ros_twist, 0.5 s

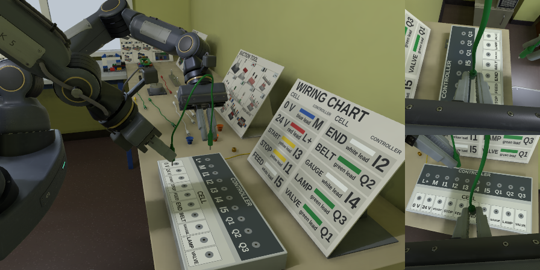R 459 -163 980, 60 22 -77, 35 -94 0, 11. L 560 -88 978, 6 -64 -77, -100 -10 0, 11. Base. Camera 443 -699 1267, 15 89 -42, 99 -17 0

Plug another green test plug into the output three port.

right_twist: {linear: {x: 0.000, y: -0.001, z: 0.000}, angular: {x: 0.00, y: 0.00, z: 0.00}}
right_gripper: {position: 0.000}
left_twist: {linear: {x: 0.000, y: -0.001, z: 0.000}, angular: {x: 0.00, y: 0.00, z: 0.00}}
left_gripper: {position: 0.000}
cmd_vel: {linear: {x: 0.037, y: -0.215}, angular: {z: 0.118}}
